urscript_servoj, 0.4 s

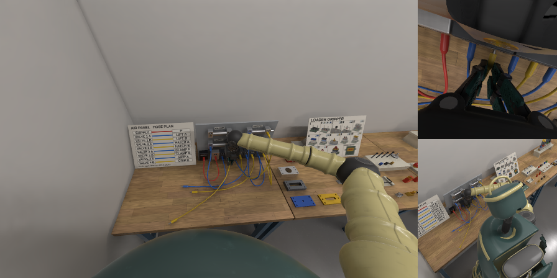R joints 71 38 92 107 -113 -82 60, 710 -72 86, 12 2 -99, 17 -98 0, 12. Torso joints 757. Head 6 43. Camera 131 8 811, 73 7 -68, 10 -100 0
servoj([1.2363, 0.6582, 1.6143, 1.8588, -1.9776, -1.4275, 1.0433])
rq_move(228)
set_torso([0.757])
set_head([0.0985, 0.7508])

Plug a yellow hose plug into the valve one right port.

servoj([1.2389, 0.6499, 1.6128, 1.8421, -1.9761, -1.4246, 1.0371])
rq_move(255)
set_head([0.0964, 0.7492])
